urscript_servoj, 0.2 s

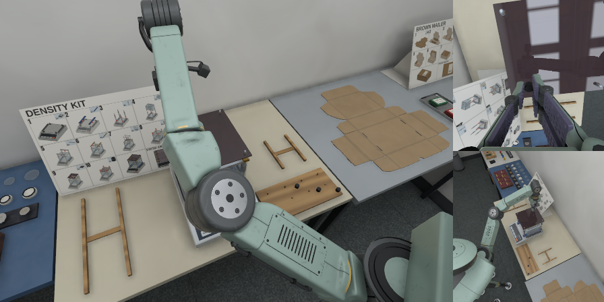R joints -21 117 76 57 72 116 88, 787 -111 1115, -2 -1 -100, -76 66 1, 12. Torso joints 607. Base. Camera 425 235 1542, 34 -55 -76, -84 -54 1
servoj([-0.3741, 2.0456, 1.3267, 0.9928, 1.2543, 2.0221, 1.5313])
rq_move(229)
set_torso([0.607])
set_base([0.000, 0.000, 0.0000])

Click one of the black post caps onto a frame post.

servoj([-0.2807, 2.0547, 1.4151, 0.7907, 1.3091, 2.0085, 1.6767])
rq_move(255)
